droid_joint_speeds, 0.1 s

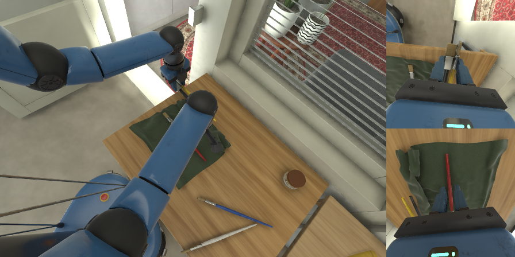R joints -22 16 74 0 -90 -74, 502 -45 59, 0 0 -100, -99 -11 0, 20. L joints -5 25 60 0 -77 -85, 611 174 59, 14 -1 -99, 99 0 14, 30. Torso joints 773. Base. Camera 293 -200 679, 35 27 -90, 76 -65 9

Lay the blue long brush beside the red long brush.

[0.11, -0.14, 0.24, 0.00, -0.10, -0.24, 0.79, 0.00, 0.00, 0.00, 0.00, 0.00, 0.00, 0.78, 0.000, 0.000, 0.000, 0.00]
